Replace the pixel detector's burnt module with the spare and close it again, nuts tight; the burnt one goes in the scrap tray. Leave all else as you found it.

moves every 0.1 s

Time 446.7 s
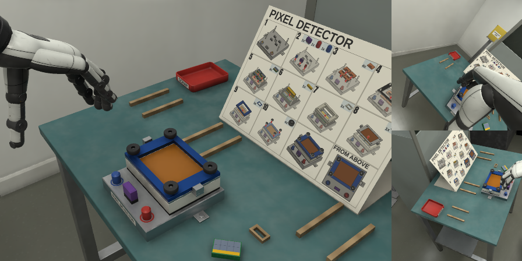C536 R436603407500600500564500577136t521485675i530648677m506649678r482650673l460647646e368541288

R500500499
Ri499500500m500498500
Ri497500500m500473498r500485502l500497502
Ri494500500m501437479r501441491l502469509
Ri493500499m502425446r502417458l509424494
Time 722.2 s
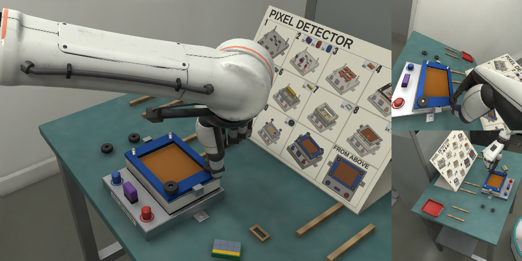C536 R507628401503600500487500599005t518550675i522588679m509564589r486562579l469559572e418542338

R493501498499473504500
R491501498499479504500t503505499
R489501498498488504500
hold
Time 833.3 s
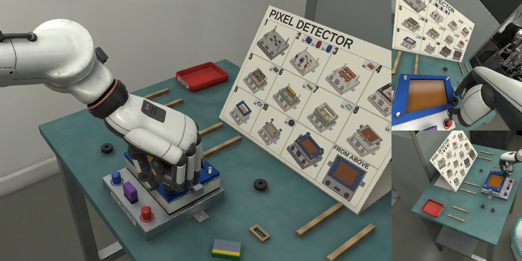C536 R487627389500600501599500490022t521536677i522597678m509561605r486557593l470555584e381544313

R501500501499539500500
R501501501499545501500
R501501500498547501500
R500501500498548501500
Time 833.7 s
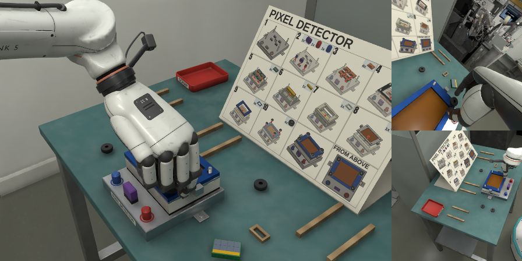C536 R487627389501600502570501429022t521536677i522597678m509561605r486557593l470555584e395540326

R500501501499548502500
R500501501499546502500
R501501500499538502500
R501501499499526501500
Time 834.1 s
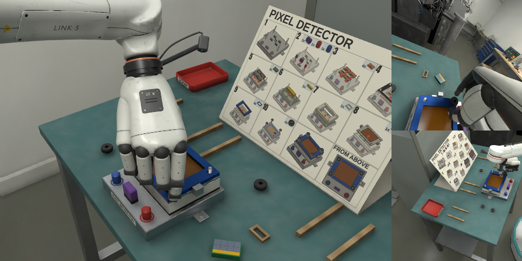C536 R487627389501600501521501402022t521536677i522597678m509561605r486557593l470555584e409541343

R500500499499513501500
hold
hold
Rt500504500i500497500
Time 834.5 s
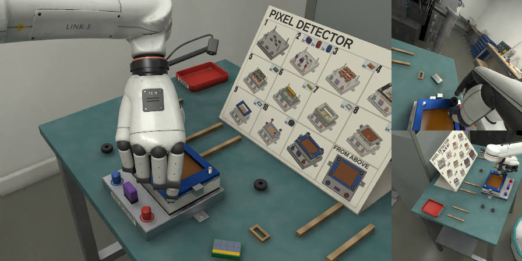C536 R487627389500600500509500400021t521536677i522597678m509561605r486557593l470555584e412542346

Rt500505500i500496500
Rt500505500i500496500
Rt500505500i500496500
Rt500504500i500496500
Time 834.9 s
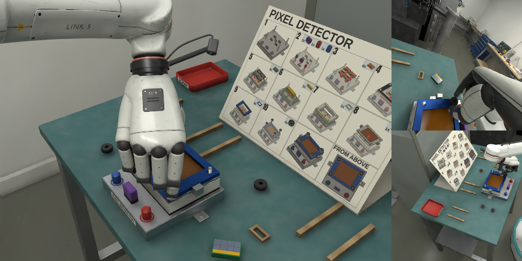C536 R487627389500600500509500400012t521543677i522593678m509561605r486557593l470555584e412542346

Rt500504500i500495500
Rt500504500i500495500
Rt500499500i500495500
Rt500503499i500497499
Rt501508498i501494498m500500497r500501497l500501497
Rt501511497i501491497m500500495r500500496l501500496
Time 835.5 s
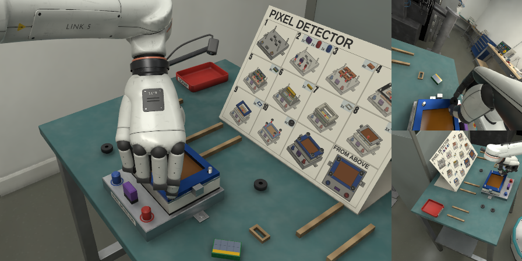C536 R487627389500600500509500400009t521545677i522589678m509562605r486557593l470555584e412542346

Rr500500496l501500496
R500499500500499500500t500511497i501490497m500500495r500500496l501501496
R500499500500493500500m500500496r500500496l500501496
R499499500500486500500m500500496r500501496l500501497
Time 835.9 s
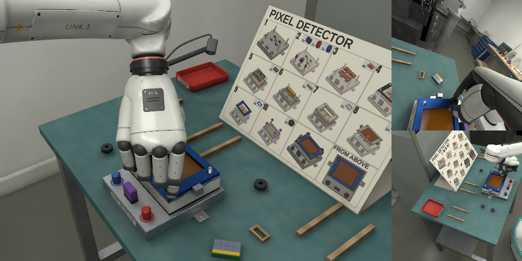C536 R487627389500600500514500401008t521546676i522589678m509562598r486557587l470557578e411541345

R499499499500478500500m500500496r500501496l500501497
R500499499501473500500
R500499500501471500500m500500496r499501496l500501497
R500499499500470499500m500500496
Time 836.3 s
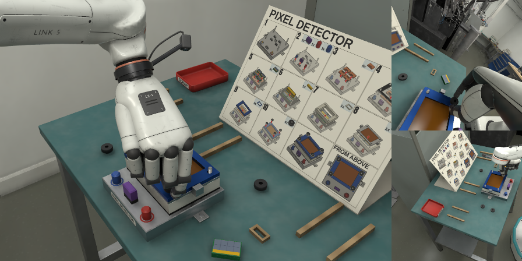C536 R487627389499600500549501413008t521546676i522589678m509562593r486558582l470558574e404540337

R500499499500469499500
R500499500501470499500t502510498m500501497r500502499l500501499
R500499500501471499500
R500499500501470499500
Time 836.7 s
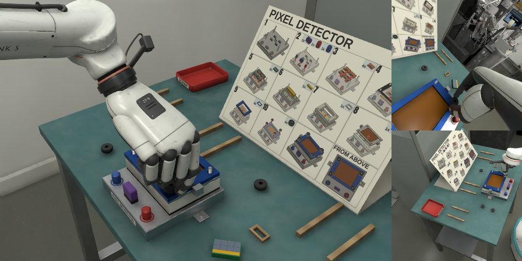C536 R487627389499600500583500445008t520546677i522589678m509563589r486559580l469559573e394540324

R500499500501470500500m500501500r499502499
R500499500501470500500
R500499500501471499500
R500498500501471499500
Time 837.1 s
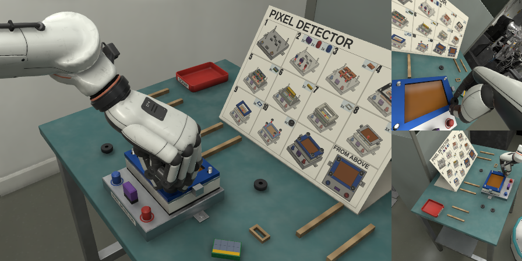C536 R487627389498600499598501483009t520546677i522589678m509564589r485561580l469559572e384543315

R500499499501471499500
R500499499501472499500
R500499499501475500500
R500499500501477500500
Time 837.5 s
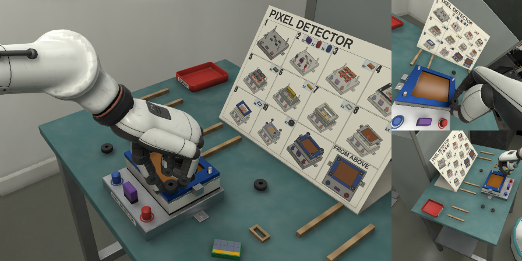C536 R487627389499600498595501531009t521546677i522589678m509564589r485561580l469559572e376545314

R500499500502479500500
R501499500502479500500
R501500500501479500500
R501500500501478500500
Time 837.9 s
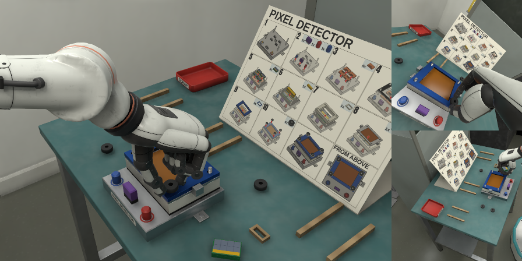C536 R487627389500600499580501560009t521545677i522588678m509564589r485561580l469559572e374545318

R500499500501478500500
R500499501501477500500
R501499501501475501500
R500499501500473501500
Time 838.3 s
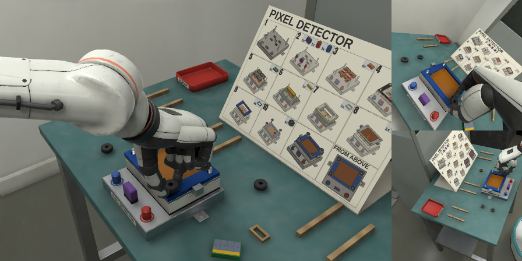C536 R487627389501600499554500584009t522545677i522588678m509564589r485561580l469559572e378543324

R500499501500472501500
R500499501501471501500
R500499501501470502500
R500499501500470502500
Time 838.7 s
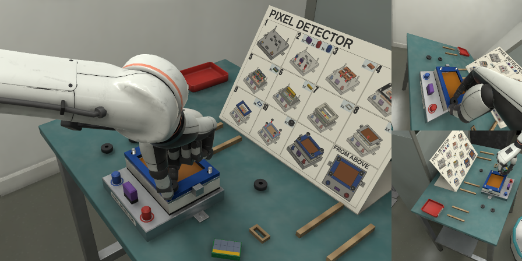C536 R487627389502600500513500599009t522545677i522588678m509564589r485561580l469559572e390540329

R500499501499470502500
R500499501500470502500
R500500501500470502500
R499500501499470502500t498512496i501492498
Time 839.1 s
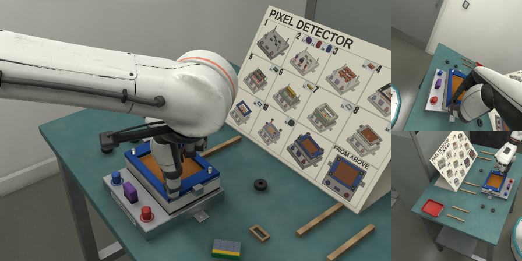C536 R487627389502600500473500596009t523545677i522588678m509564589r485561580l469559572e404540333

R499500501499474502500
R500500500499481502500
R499500501499489502500
R499500501
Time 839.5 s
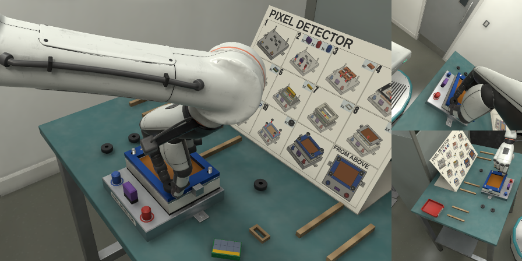C536 R487627389502600501442501581009t523545677i522588678m509564589r485561580l469559572e413541336

hold
hold
R500500500500500500500
hold
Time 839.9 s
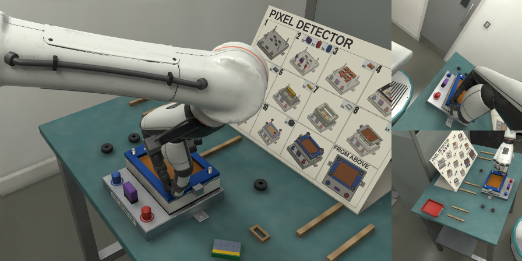C536 R487627389501600501441500581009t523546676i522588678m509564589r485561580l469559572e414541336

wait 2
Rt498508498i501493498
Rt499503499i500498499
Rt500499500i500501500
Rt500499500i500501500
Rt500498500i500502500
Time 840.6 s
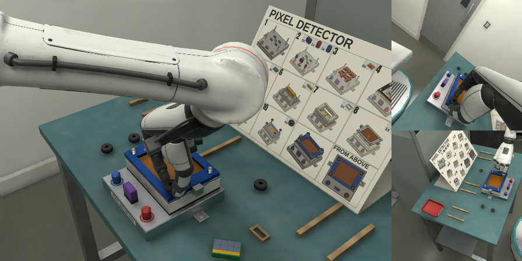C536 R487627389502600501441500581012t523544677i522590678m509564589r485561580l469559572e414541336

Rt500498500i500502500
Rt499494500i499505500m500499502r500499502l500499502
Rt499493500i500505500m500501505l500500504
Rt499495500i500504500m500500507r500497508l500499505
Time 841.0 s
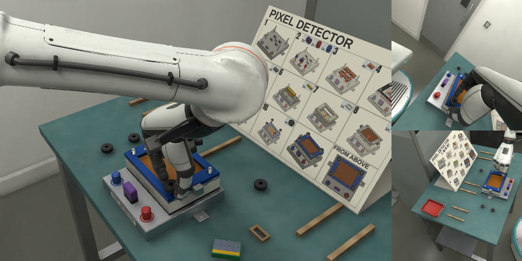C536 R487627389501600501441500581021t522537677i522595678m509564593r486560582l468559575e414541336

Rt499498500m500496508r500498506l501497508
R499499500500502500500m499498509
R499499500499510501500m499500507r500500503l501500503
R499499499499520501500m500502505r500500503l501500502
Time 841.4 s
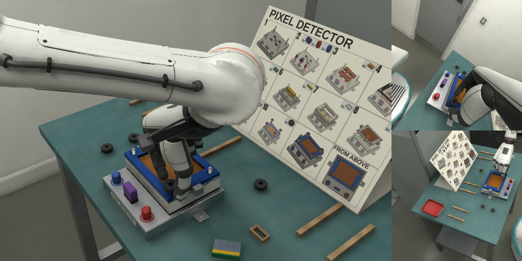C536 R487627389500600500446501584022t522536677i522597678m509561602r486558588l469556582e413541336

R499499499500533500500m500500503r500500503
R498499499500543499500m500500502r500500503
R499499499501544498500r500500503l500499501
R499499500501540498500
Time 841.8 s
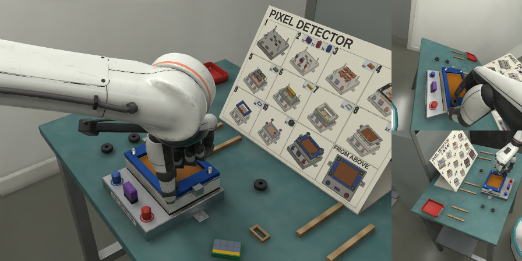C536 R487627389499600499509501600022t522536677i522597678m509562605r486558593l469555584e396540331

R499499500501536498500
R499498499501531498500
R499498499500528498500r500499501
R499499499500527498500
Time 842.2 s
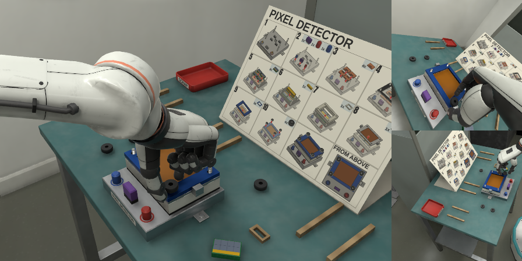C536 R487627389498600499553501585022t522536677i522597678m509562605r486557594l469555584e381542326

R500499500500525498500
R500499500500522499500
R500499500499521499500
R500500500499521499500
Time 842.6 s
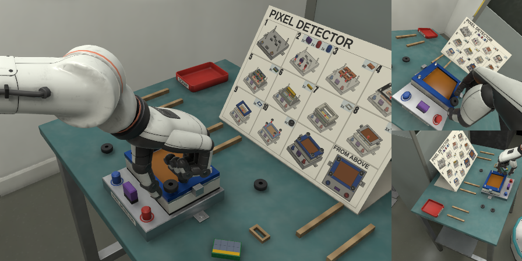C536 R487627389498600500576502564022t521536677i522597678m509562605r486557594l469555584e374545320

R500499500500521499500
R500499500499521499500
R500500500499521499500
R500500501499521499500
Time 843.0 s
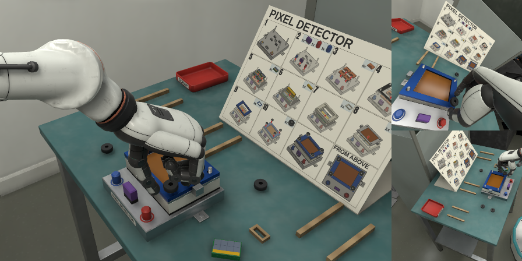C536 R487627389499600500594501533022t521536677i522597678m509562605r486557594l469555584e374545315

R500500501499522499500
R500499500499525500500
R501499500499529500500
R501500500499532500500
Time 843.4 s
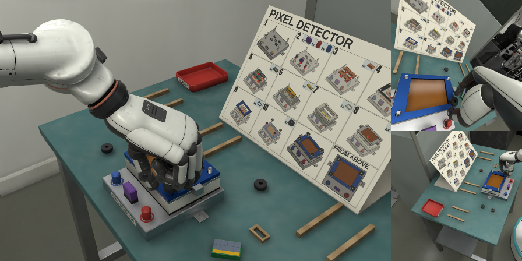C536 R487627389499600501600501492022t521536677i522597678m509562605r486557594l469555584e380544313

R501500500498538500500
R501500500498544500500
R501500501499548501500
R500501500499549501500
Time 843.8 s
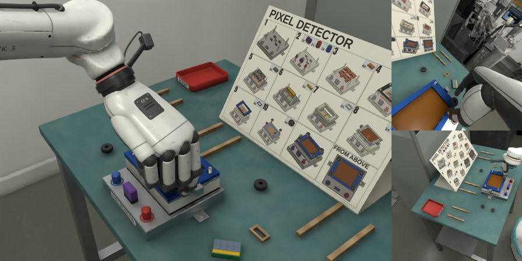C536 R488626389501600502573501432022t521536677i522597678m509562605r486557594l469555584e394540325

R500501500498548502500
R500501500498546502500
R500502500499538502500
R500502500499529502500
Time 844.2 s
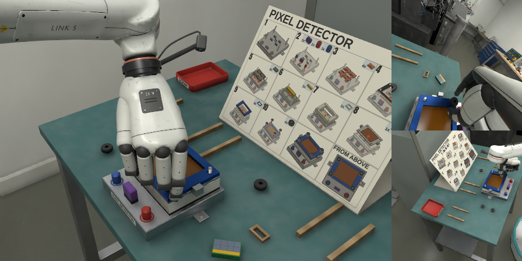C536 R488627389501600501518501402022t521536677i522597678m509562605r486557594l469555584e409541342

R500501500499516502500
hold
R499500499
R499499499500500500500t500503500i500499500
Rt500505500i500496500
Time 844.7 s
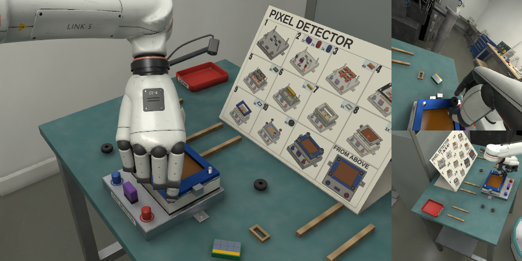C536 R487627389500600500509500400021t522537677i522597678m509562605r486557594l469555584e412542346

Rt500505500
Rt500505500i500496500
Rt500504500i500496500
Rt500504500i500496500
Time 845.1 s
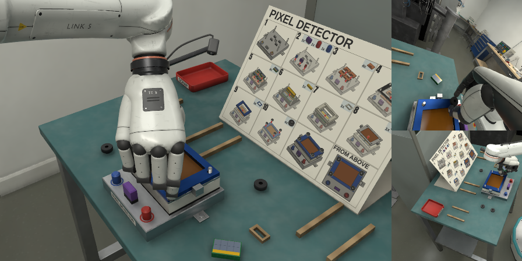C536 R487627389500600500509500400013t522543677i522593678m509562605r486557594l469555584e412542346

Rt500501500i500495500
Ri499499500
Rt500504499i500496499m500500499r500501498
Rt500509498i500493498m500500496r500500496l501501497
R500500500500499500500t500511497i501491497m500499495r500500496l502501496
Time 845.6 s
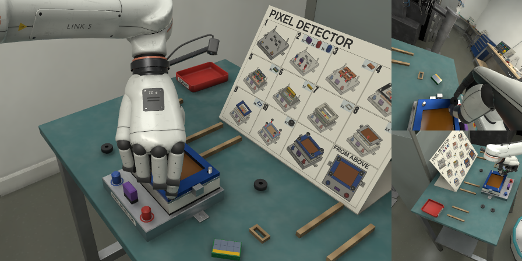C536 R487627389500600500509500400010t521545677i522590678m509562603r486557591l470556582e412542346

R500500500500494500500m500500495r500500496
R500499499501488500500t501510497i502490497m500500495r500500496l501501496
R499499499501480500500m500500496r500500496
R499500499500473500500m500500496r500501496l500500497
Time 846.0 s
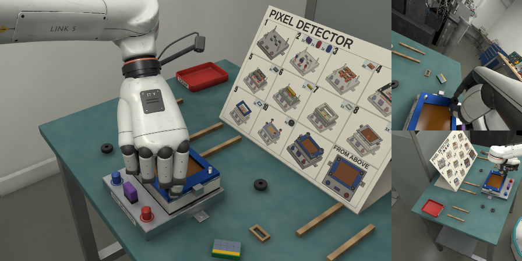C536 R487627389499600500533501405009t522546676i522590678m509562597r486557586l470557578e408541342

R500499499500471499500m500500496r500501496l500501497
R500499499500470499500m500500496r500501496l500501497
R500499499500470499500t500510498m500500496r500501496l500501497
R500499500501471500500
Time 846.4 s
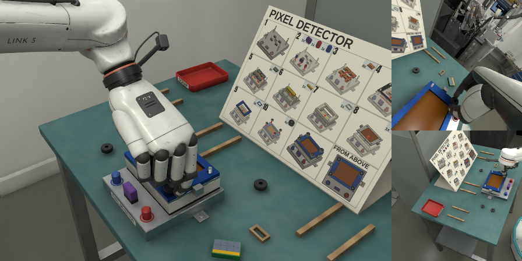C536 R487627389499600499571500430009t522546676i522589678m509562591r486558581l469558574e399540331

R500499500501471500500m500501497r499502498l500501498
R500499499501471499500
R500499499501470499500
R500499499501470499500m500501500r500502499
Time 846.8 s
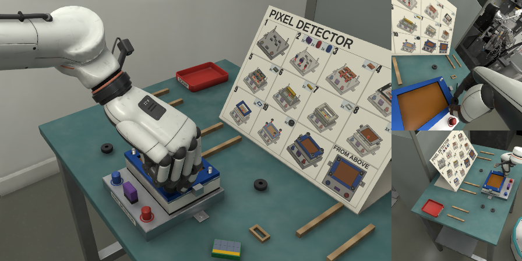C536 R487627389499600499595501469009t522546677i522589678m509563589r486560580l469559572e390541320

R500499499501470499500
R500499499501470499500
R501500499501471500500
R501500499501472500500
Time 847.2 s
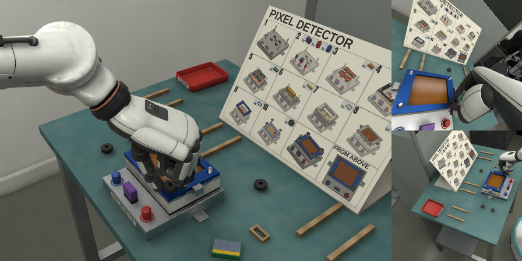C536 R487627389499600499600501509009t522546677i522589677m509564589r486561579l469559572e380544313

R500499499501474499500
R500499499502477499500
R501500499502479500500
R501499499501479500500
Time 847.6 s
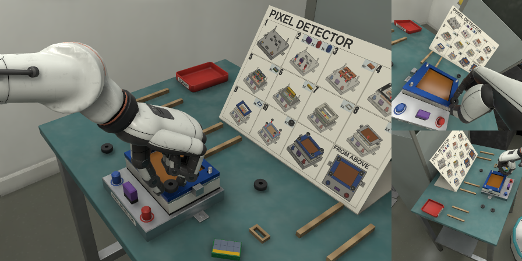C536 R487627389500600499588501548009t523546677i522589677m509564589r486561579l469559572e374545315

R501499500501479500500
R501499500501479501500
R501499500501478501500
R501500500501477501500
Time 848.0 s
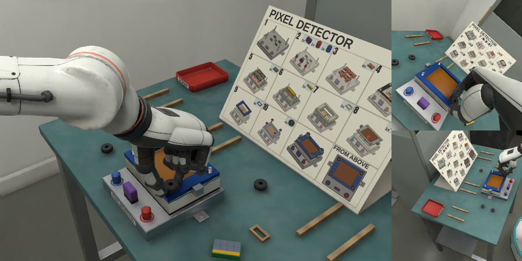C536 R487627389500600498567501575009t523546677i522589677m509564589r486561579l469559572e374544321

R501499500501476501500
R501499501501475501500
R501499501501472501500
R500499500501471502500
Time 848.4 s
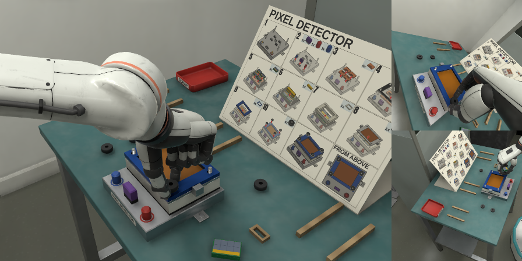C536 R487627389502600498532501595009t523546677i522588677m509564589r486561579l469559572e382542327

R500500500501471502500t498510497
R501500501501470502500
R501499501500470502500
R501499501500470502500
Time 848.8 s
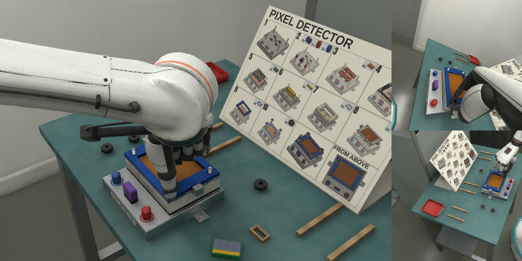C536 R487627388502600499487501599009t523546677i522588677m509564589r486561579l469559572e396540331

R500499501500470502500
R500499501500470502500
R500499502500474502500
R500499501499480502500
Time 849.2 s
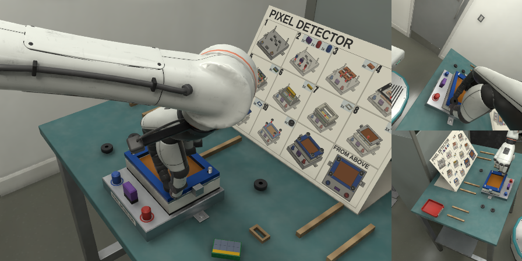C536 R487627388502600500448501585009t523546677i522588677m509564589r486561579l469559572e410540335

R500499501499487502500
hold
hold
hold
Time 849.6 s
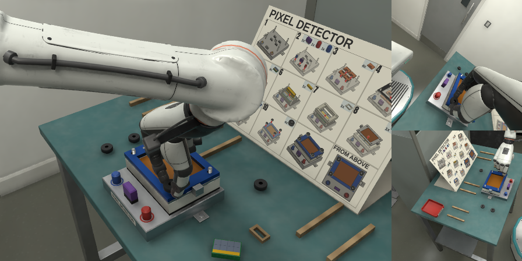C536 R487627388501600500441501581009t523546677i522588677m509564589r486561579l469559572e414541336

R500499501500500501500t499505499i500496499
Rt501500500i500500501
Rt500499500i500501500
Rt499499500i500501500
